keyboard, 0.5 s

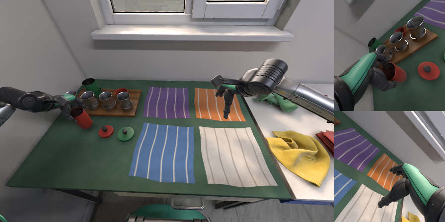R 216 367 357, 0 100 0, 4 0 100, 96, tips 15 -12 123, 21 106 124, 4 106 125, -13 107 122, -28 104 102. L -390 435 361, 0 100 0, -3 0 -100, 50, tips 15 -14 124, 24 -80 125, 6 -79 125, -10 -41 57, -22 -41 52. Base. Camera 1309, 0 75 66, 100 0 0

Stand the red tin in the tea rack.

L> d21 r77 w31 x15 ring 0 -2 -1
